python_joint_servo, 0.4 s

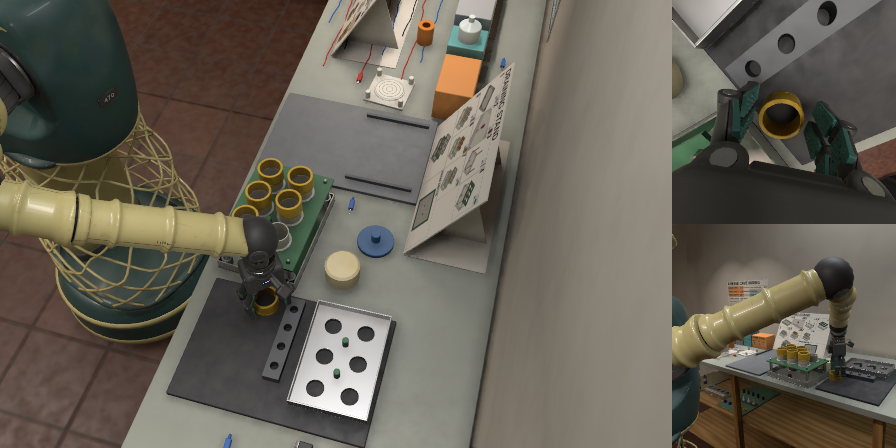R joints 119 31 45 93 -64 -63 77, 809 -181 54, 0 0 -100, -52 -86 0, 70. Torso joints 605. Camera 1346 -692 1354, -33 48 -82, 83 56 -1
arm.servo_j([2.076, 0.547, 0.793, 1.629, -1.119, -1.095, 1.343])
arm.gripper.move(0.070)
torso.move(0.605)

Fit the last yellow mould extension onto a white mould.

arm.servo_j([2.074, 0.546, 0.792, 1.629, -1.120, -1.091, 1.343])
arm.gripper.move(0.030)
